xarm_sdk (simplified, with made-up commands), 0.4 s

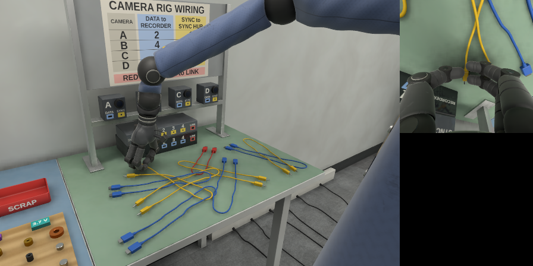R 889 57 814, 11 11 -99, -50 86 4, 3, tips 0 -15 159, 15 8 160, -15 12 160. Base. Camera 63 336 1296, 78 -50 -38, -53 -85 2
arm.set_servo_cartesian([889.1, 56.7, 813.6, 177.8, 8.8, -150.3])
arm.set_gripper_position(16)
arm.move_thumb(0.0, -15.3, 159.0)
arm.move_index(15.2, 7.8, 160.3)
arm.move_middle(-15.2, 12.1, 159.6)
base.move(0.0, 0.0, 0.0)

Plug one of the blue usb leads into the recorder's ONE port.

arm.set_servo_cartesian([890.6, 57.1, 808.0, 177.8, 9.4, -150.2])
arm.set_gripper_position(0)
arm.move_thumb(0.0, 0.0, 148.6)
arm.move_index(15.2, -4.8, 152.1)
arm.move_middle(-15.2, 0.2, 152.9)
base.move(0.0, 0.1, 0.0)
